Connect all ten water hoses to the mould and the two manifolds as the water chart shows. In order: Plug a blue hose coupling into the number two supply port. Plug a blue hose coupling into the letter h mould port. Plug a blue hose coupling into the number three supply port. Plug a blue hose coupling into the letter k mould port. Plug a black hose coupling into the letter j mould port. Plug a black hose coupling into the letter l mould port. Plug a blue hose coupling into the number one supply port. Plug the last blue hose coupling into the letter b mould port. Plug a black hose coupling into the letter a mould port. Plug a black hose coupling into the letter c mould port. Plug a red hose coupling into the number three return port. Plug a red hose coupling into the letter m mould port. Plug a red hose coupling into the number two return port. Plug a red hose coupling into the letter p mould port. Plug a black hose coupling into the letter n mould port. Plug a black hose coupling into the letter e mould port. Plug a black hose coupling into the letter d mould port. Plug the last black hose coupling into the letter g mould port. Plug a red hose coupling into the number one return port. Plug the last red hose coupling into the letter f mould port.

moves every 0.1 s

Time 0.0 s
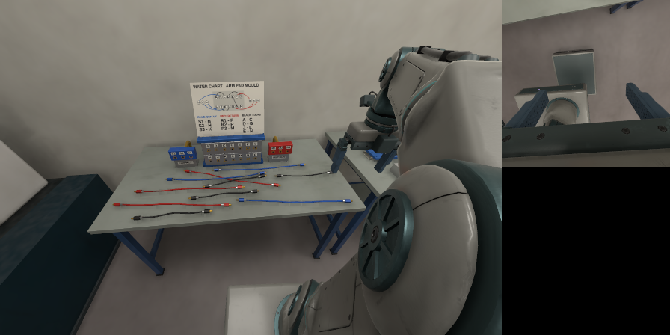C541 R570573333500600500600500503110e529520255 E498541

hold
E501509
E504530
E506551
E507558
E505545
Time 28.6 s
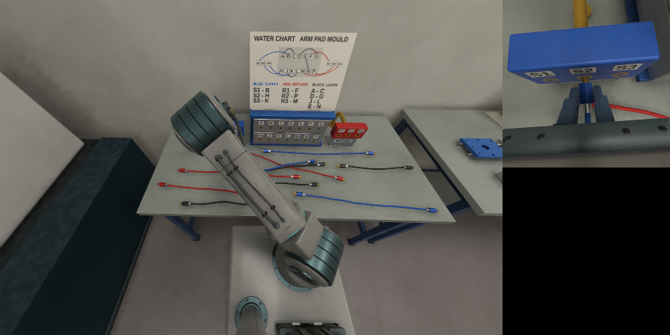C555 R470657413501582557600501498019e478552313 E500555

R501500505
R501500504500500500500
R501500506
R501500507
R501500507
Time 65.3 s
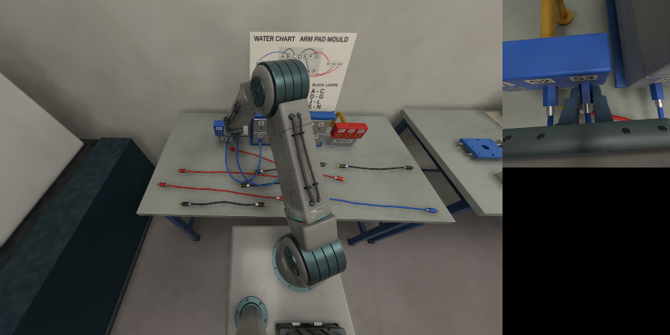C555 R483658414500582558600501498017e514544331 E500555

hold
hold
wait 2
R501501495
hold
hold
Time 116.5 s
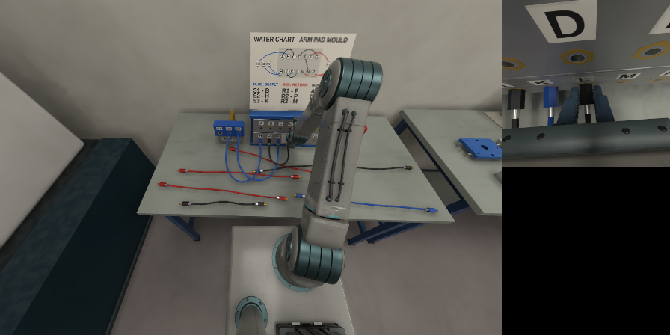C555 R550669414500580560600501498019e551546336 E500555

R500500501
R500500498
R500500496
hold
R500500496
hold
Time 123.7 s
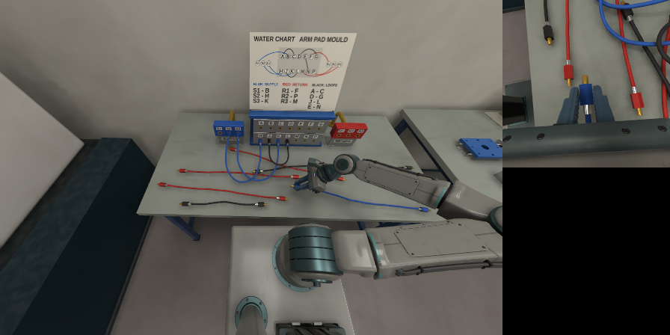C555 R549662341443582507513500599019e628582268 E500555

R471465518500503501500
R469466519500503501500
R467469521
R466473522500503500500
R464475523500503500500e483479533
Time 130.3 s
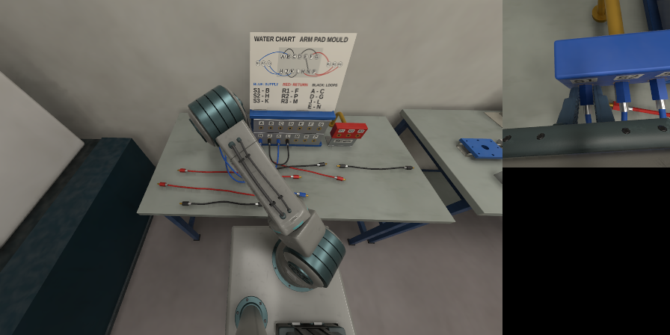C555 R458657417502583556600500497019e483553321 E500555

R501500508
hold
hold
R501500505
R501500501
R501499499
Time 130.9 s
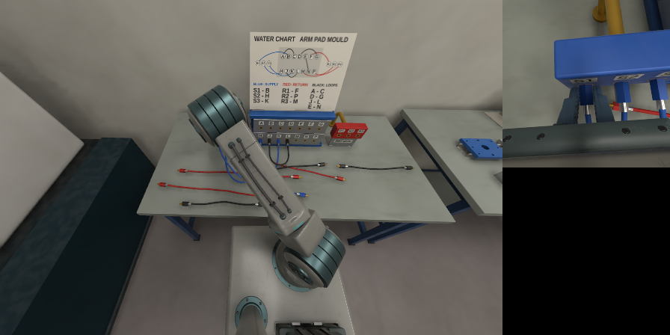C555 R458657416501582557600501498019e483553320 E500555

R500499496
hold
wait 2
R501499497
hold
hold
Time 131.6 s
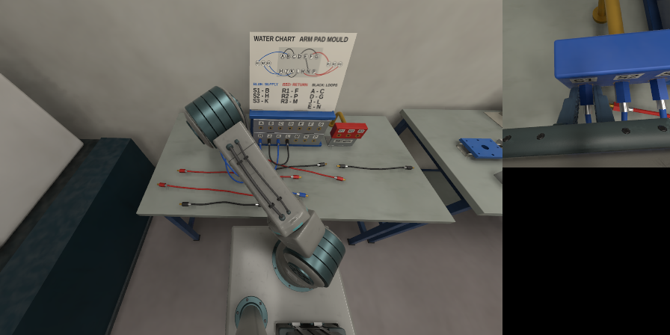C555 R457657416501582558600501498019e482553319 E500555

R501499498499500500514
R501499499499500500511
R501499501
hold
hold
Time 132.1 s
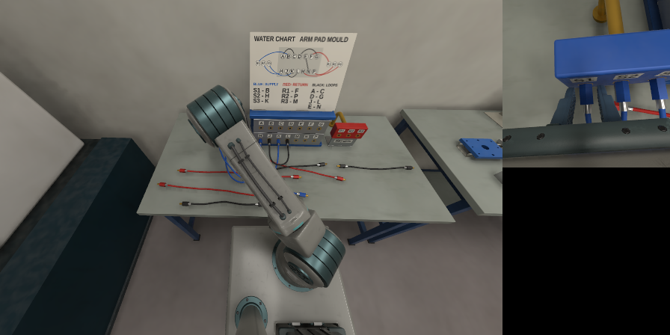C555 R458657416501582557600501498030e483553320 E500555

hold
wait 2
R500491495500500500504
R500480488
R501469479
R504466472500502500500e511471473
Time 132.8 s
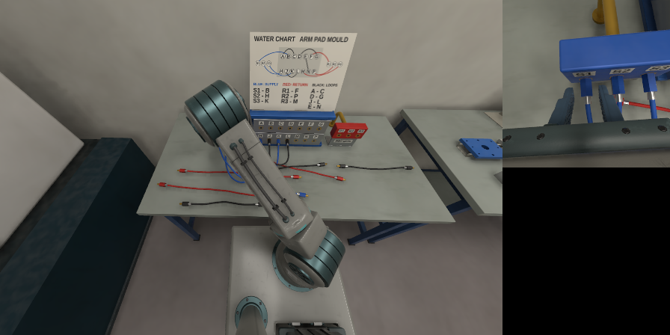C555 R458650411501582557600501498034e485547315 E500555

R514472469500508499500
R526481469500514499500
R533488472500518500500
R536492476500519500500
R537495479500520499500
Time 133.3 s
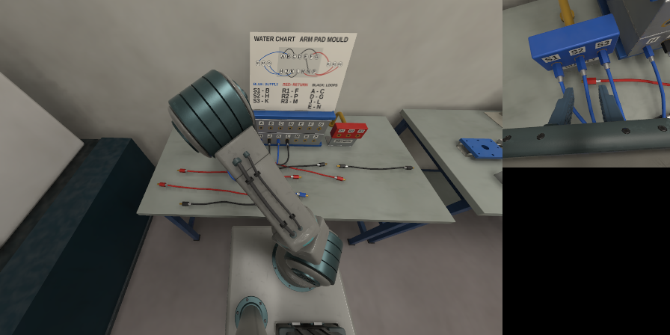C555 R470640396514582556597501474034e486537300 E500555

R537497480500520499500
R537497478500520500500
R539497476500520500500
R538499474500520500500
R536501474500520499500
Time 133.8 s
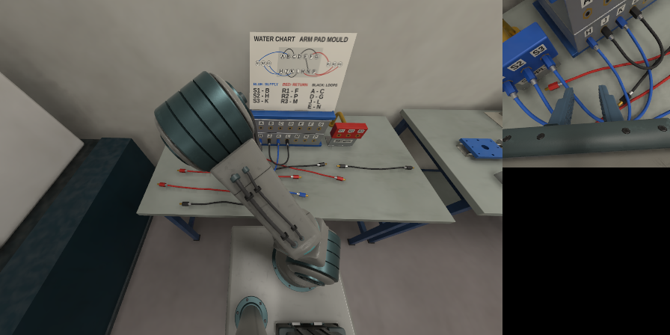C555 R490639384533582547581501442034e486534292 E500555

R537503473500520499500
R538504473500520500500
R538506474500520500500
R538507475499519500500e504498501
R538508474499519500500
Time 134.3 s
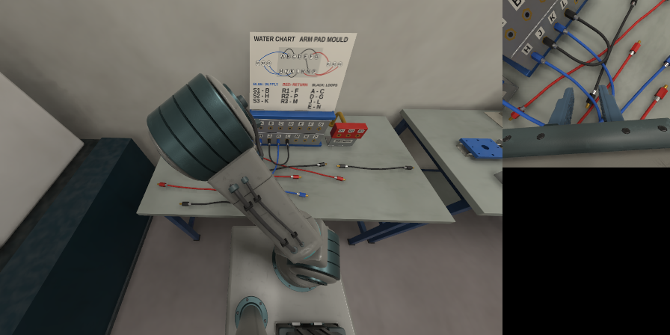C555 R509641371547582533556501417034e487532288 E500555

R540508473500520500500
R539511472500520499500
R539513472500519499500
R540514473500519500500
R541514472500520500500
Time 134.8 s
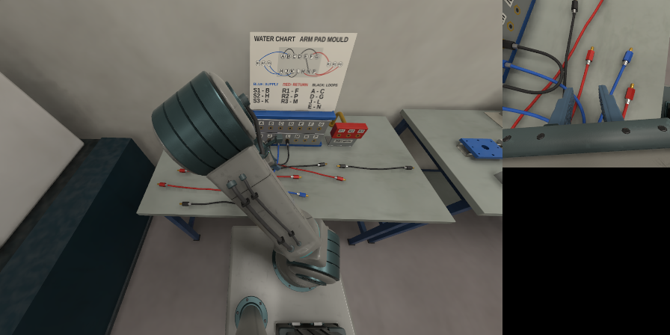C555 R530647356556582515524501403034e487533291 E500555

R540516473499520500500
R538518474499519500500
R536523476500517500500
R534527479500515500500
R529528482500512500500
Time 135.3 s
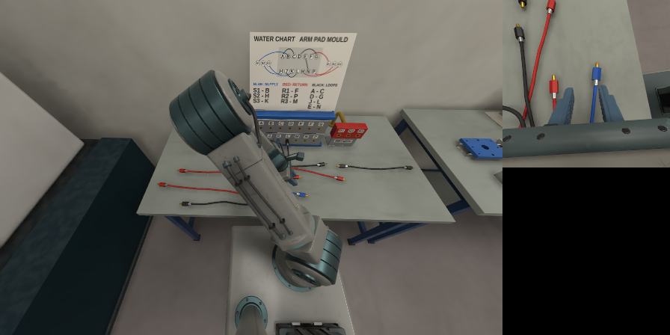C555 R550658343558582495491500400034e486539304 E500555

R524527486500510500500
R517521489500507500500
R511514493500505500500
R506507496
hold
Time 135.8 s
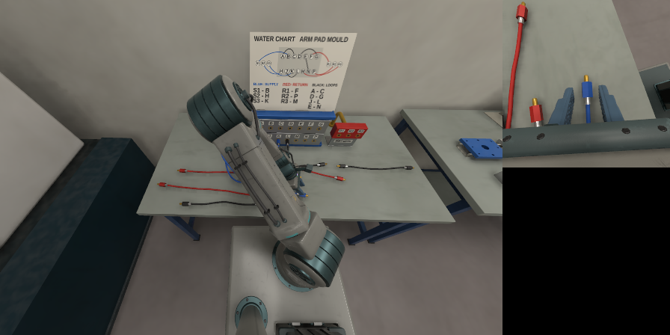C555 R558668338557581488479500402034e486547316 E500555

hold
hold
R501504500500501501503
R503509500
R505514500500501500496
R505518499
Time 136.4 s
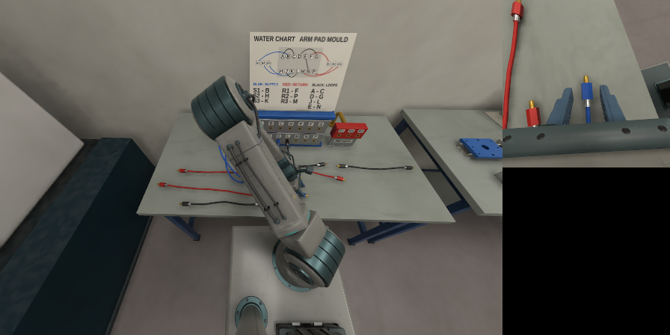C555 R559671338556582488478500402033e487549319 E500555

R504519499
R504517500
R503513500
R502509499
hold
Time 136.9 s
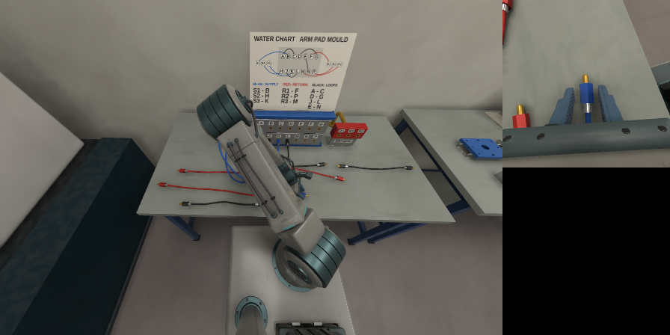C555 R561679338556582488478500402033e486556326 E500555

R501501500
hold
R500500500500501500467
hold
hold
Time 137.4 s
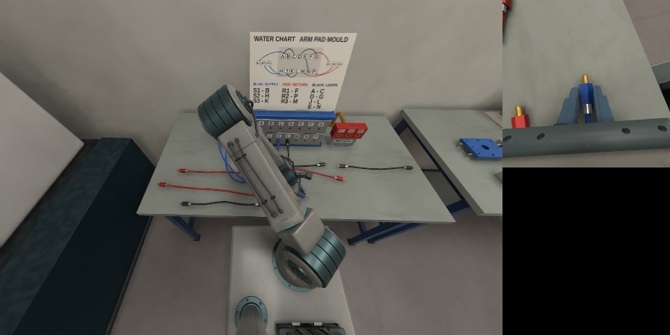C555 R561679338556582487477500403019e486557327 E500555

hold
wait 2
R500490500500499500500
R500479502500497500500
R499466505500495500500e507469474
R498459510500492500500
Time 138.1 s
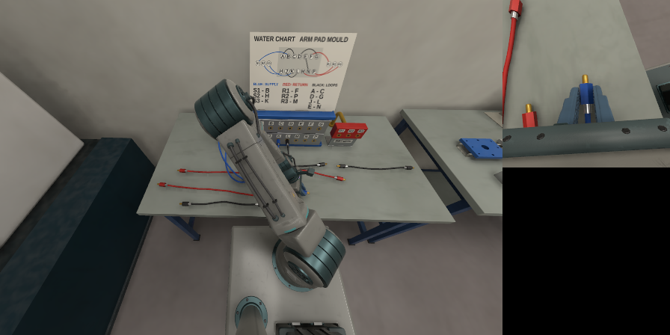C555 R561672339557582489481500402019e488549320 E500555

R496457516500488500500
R494459521500484500500
R494465525500482499500
R494471525500481499500
R493477526500480500500
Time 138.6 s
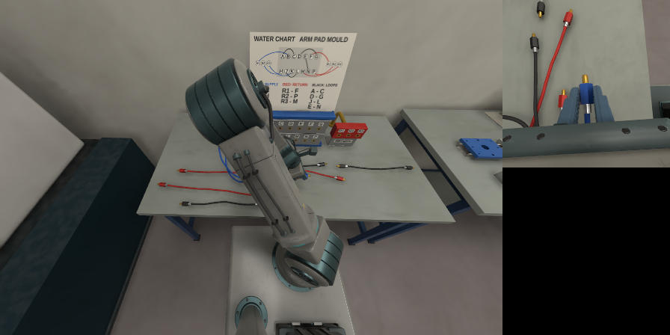C555 R558652349557582505509500400019e492534303 E500555

R493480527500480500500
R493484527501481500500
R491487526501481500500
R489492525500481500500
R489496525500480500500
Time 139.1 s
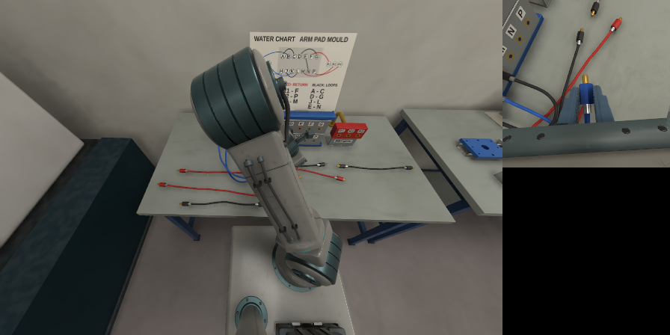C555 R554644363552582525543500410019e497529297 E500555

R488499524500480500500
R486500522500481500500
R484500521500481500500
R482500521500481500500
R482500521501481500500
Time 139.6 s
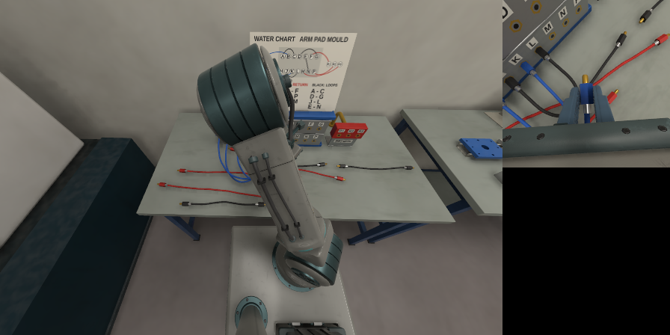C555 R546644374540582541572500430019e498529298 E500555

R481500521501481501500
R479500521500480501500
R479499522500480500500
R480499524500481500500
R481499525500481500500
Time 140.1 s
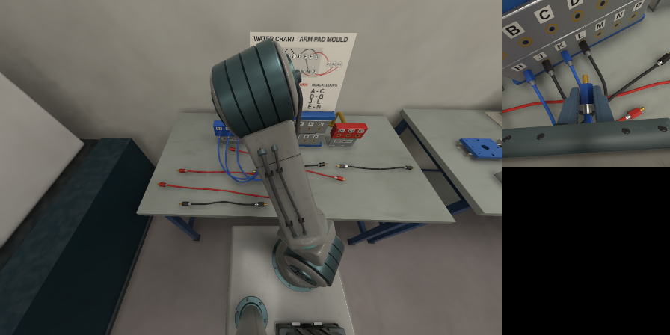C555 R535644386524582553591500459019e502529302 E500555

R483501527500481501500
R483504527500481501500
R484507526500482500500
R487509523500485500500e509508521
R490508518500488501500
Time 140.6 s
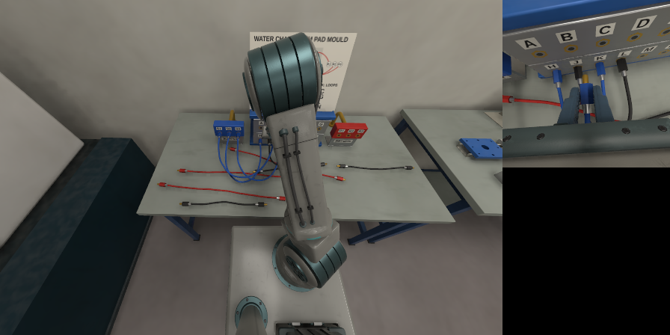C555 R527647399506582557599500490019e511530312 E500555

R493506513500492501500
R497503507500496500500
hold
R500500500
hold
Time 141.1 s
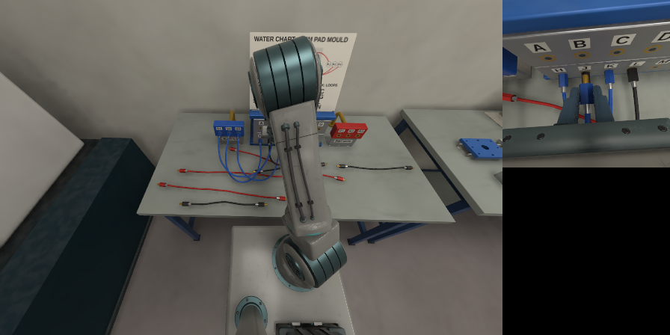C555 R525648403501582558600500498019e513532315 E500555

R500500500
R500499502
R499498504
R500496505
R500496505
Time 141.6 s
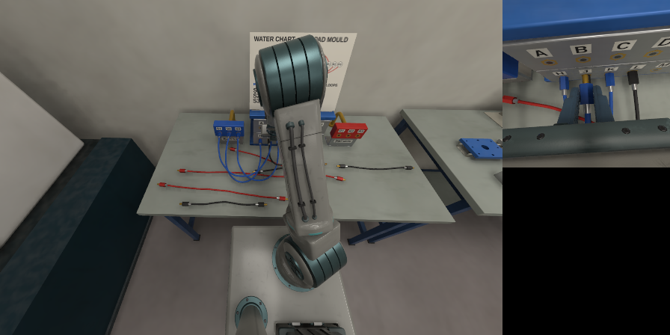C555 R525647405501582558600500497019e514532316 E500555

R500497505
R499498506
R499498506
R500499506
R500500506
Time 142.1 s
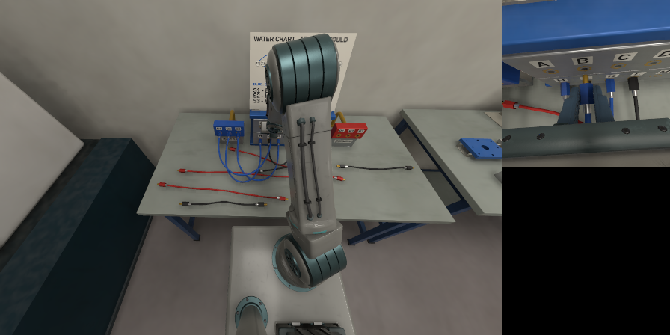C555 R525647408501582558600500497019e519532317 E500555

R500500506
R500500505
R500500504
R499500503
R500499503
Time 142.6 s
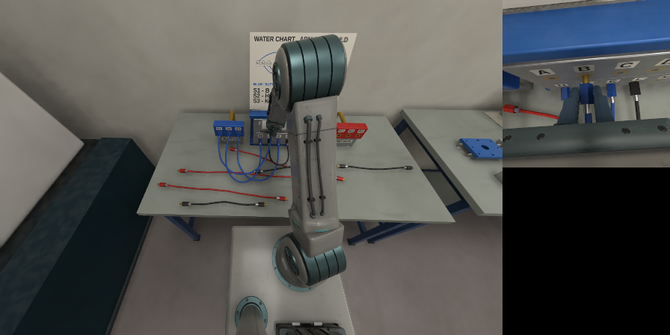C555 R525647410501582557600500497019e522532319 E500555

R500499504
R501500504
R500500504
R500500505
R500500507
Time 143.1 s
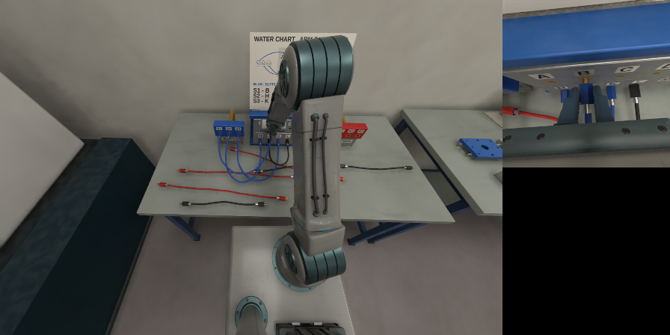C555 R525647412501582557600500497019e525532321 E500555

R500500508
R500499508
R500499509
R500499510
R500499511
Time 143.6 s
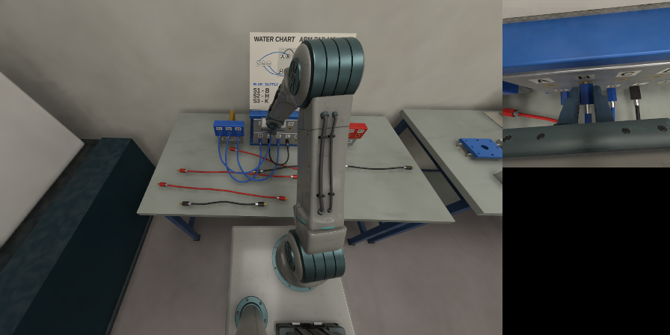C555 R525647414502582556600500497018e530533323 E500555

R500499512
R500499511e507503504
hold
hold
hold
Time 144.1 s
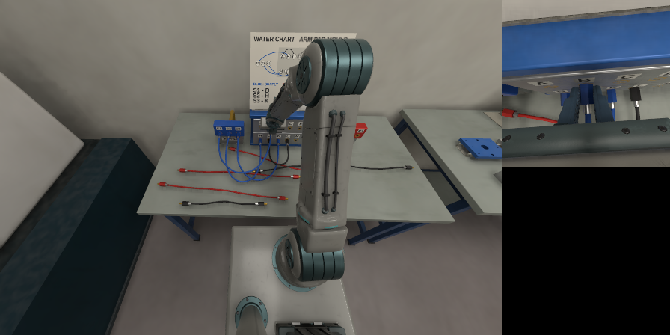C555 R525647415501583556600500497018e534533324 E500555

R500499506
R500499501
R500499498
R500499496
R500499496
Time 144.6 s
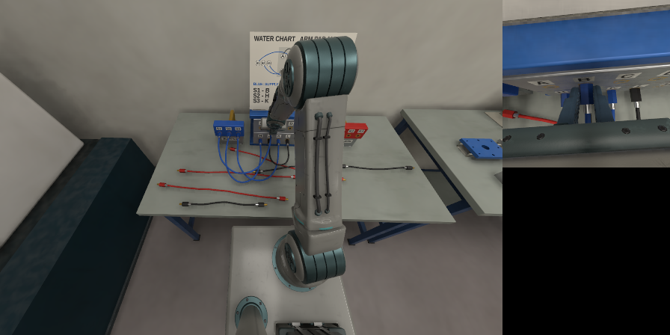C555 R525647413501582558600500498018e527533321 E500555

hold
hold
hold
hold
R500499498500500500514
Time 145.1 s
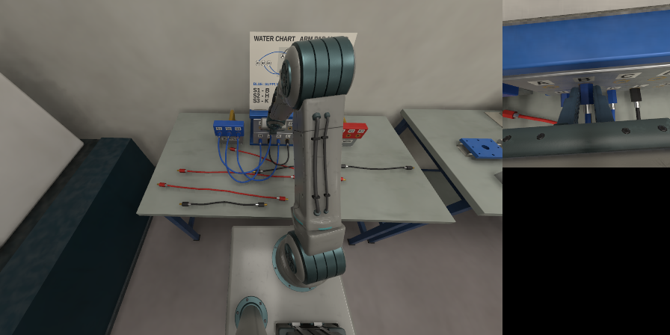C555 R525647413501582558600500498023e526533321 E500555

R500499500500500500512
hold
hold
R500500500
hold
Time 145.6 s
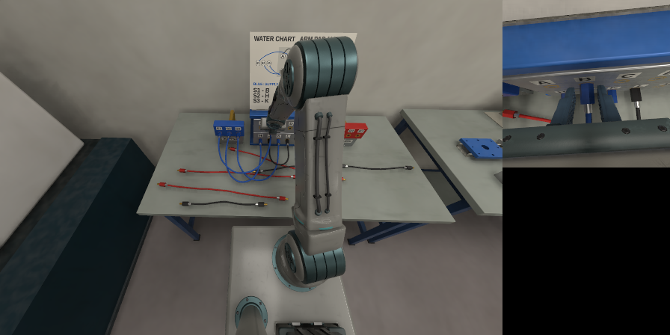C555 R525646414501582558600500498030e527533321 E500555

hold
hold
hold
R500492495500500500504
R500483489
R502475480
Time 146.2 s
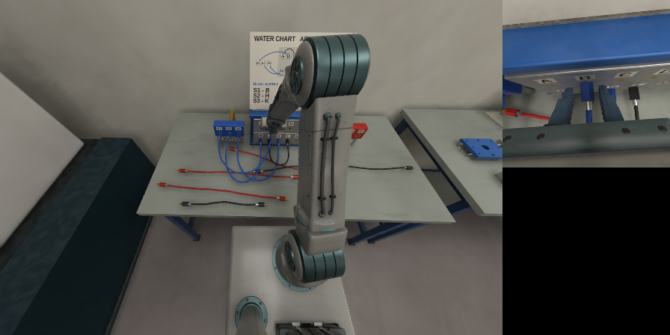C555 R525643412501582558600500497034e531530318 E500555

R505475474500502500500
R514482474500508500500
R524492478499515500500
R530499484499518500500
R531500487500519500500
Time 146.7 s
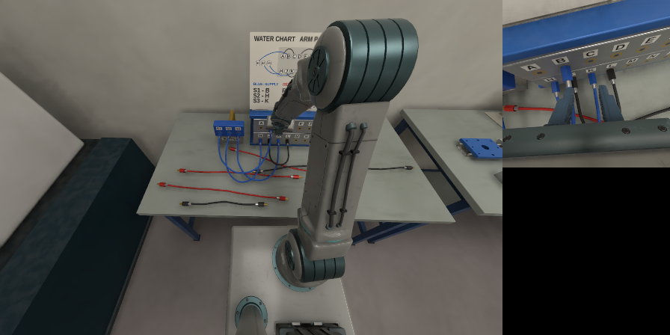C555 R534635400511582556598500480034e533524307 E500555

R530499488500518500500
R529499489500518500500e503498497
R530500490499518500500
R530501490500519500500
R530502489500519499500
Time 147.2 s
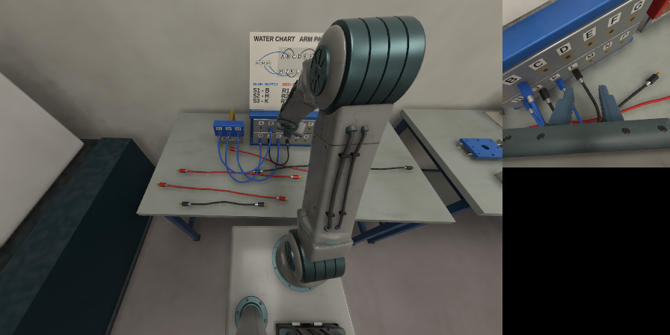C555 R549635395529582550586501449034e533523305 E500555

R530504489500518499500
R530507489500518500500
R529510490500518500500
R529513491499518500500
R530516492499518500500
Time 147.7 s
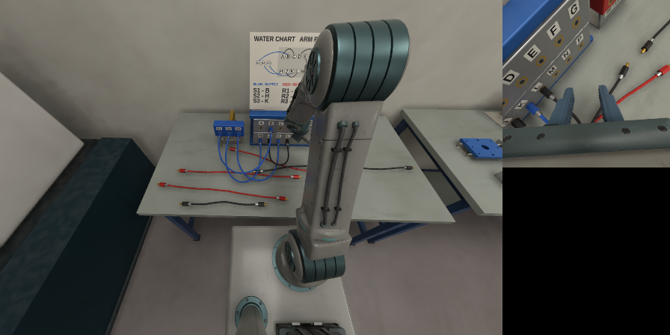C555 R565640389543582537565500424034e533525310 E500555

R531518492500518500500
R529520492500518500500
R528522492500518500500
R529524493500518500500
R529528493500518499500
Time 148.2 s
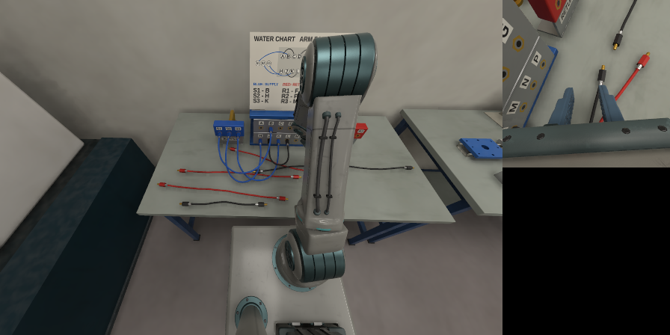C555 R580651385553582521536500407034e534532322 E500555

R529531493500517499500
R524532494500515500500e507524528
R518530496500511500500
R512524497500508500500
R508517498500505500500
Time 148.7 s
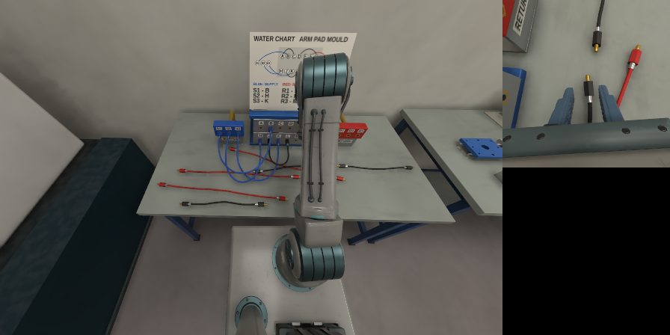C555 R592666382557582507513500401034e536544335 E500555

R504508498
hold
R499500500
hold
R500501500500500500503
